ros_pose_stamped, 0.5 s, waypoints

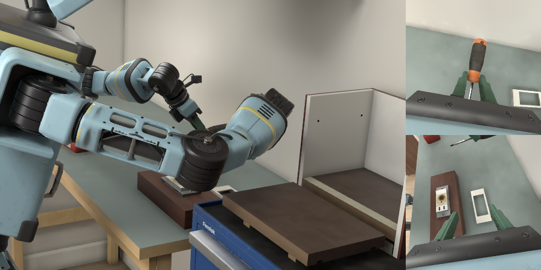R 556 -65 152, -11 61 -78, 98 18 0, 70. L 558 243 121, 61 3 -79, 10 -99 4, 26. Base. Camera -88 -1563 728, 32 90 -31, 95 -32 5
right_pose: {position: {x: 0.5557, y: -0.0646, z: 0.1522}, orientation: {x: -0.605, y: -0.724, z: -0.213, w: 0.253}}
right_gripper: {position: 0.0697}
left_pose: {position: {x: 0.5585, y: 0.2426, z: 0.1214}, orientation: {x: 0.946, y: 0.052, z: 0.320, w: 0.002}}
left_gripper: {position: 0.0264}
base: {forward: 0.0000, left: 0.0000, turn_left: 0.000}

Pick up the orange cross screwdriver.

right_pose: {position: {x: 0.4857, y: -0.0924, z: 0.2471}, orientation: {x: -0.573, y: -0.692, z: -0.278, w: 0.339}}
right_gripper: {position: 0.0536}
left_pose: {position: {x: 0.5140, y: 0.1455, z: 0.1630}, orientation: {x: 0.888, y: -0.206, z: 0.384, w: 0.149}}
left_gripper: {position: 0.0003}
base: {forward: 0.0003, left: 0.0000, turn_left: 0.000}
